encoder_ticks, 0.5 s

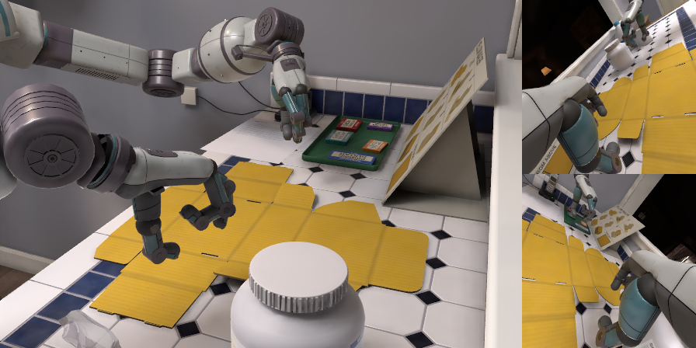R joints 98 44 -63 96 89 -53 -19, 815 -73 112, 17 20 -97, 44 86 26, 35, tips 23 20 139, 23 96 141, 8 54 93. L joints 73 57 -27 96 92 -66 -33, 781 345 109, 20 -17 -96, -58 77 -26, 35, tips 23 -20 140, 23 -96 141, 8 -54 93. Torso joints 424. Base. Camera 1148 -580 474, -39 82 -41, 90 43 0
3168,2546,1330,3140,3057,1444,1832,35,23,20,139,23,96,141,8,54,93,2874,2698,1739,3141,3094,1294,1673,35,23,-20,140,23,-96,141,8,-54,93,424,0,0,2048

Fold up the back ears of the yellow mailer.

3151,2448,1307,3049,3006,1480,1819,35,24,20,140,23,96,141,8,55,93,2889,2632,1695,3080,3041,1326,1653,35,23,-20,140,23,-96,141,8,-54,93,424,0,0,2048
